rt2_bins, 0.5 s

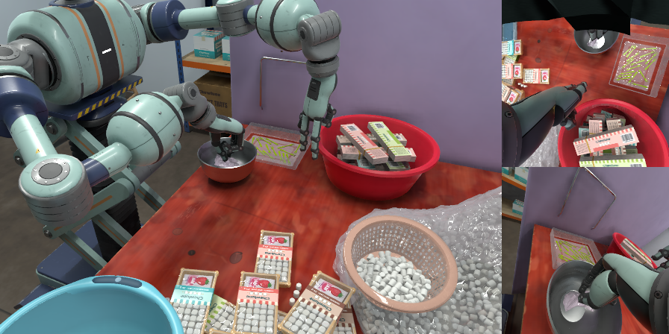R 441 6 61, 3 3 -100, 62 78 4, 0, tips 15 38 124, 21 50 123, 5 35 74, -10 32 70. L 691 62 185, 49 56 -67, 38 56 74, 0, tips 55 -103 75, 27 -144 97, 5 -41 64, -18 -145 97. Camera 816 -736 575, -32 77 -55, 92 39 0

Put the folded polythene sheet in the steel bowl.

0 127 128 118 128 128 128 255 128 128 128 128 128 128 128 128 128 128 128 128 128 128 128 128 128 128 255 128 128 128 128 128 128 128 128 128 128 128 128
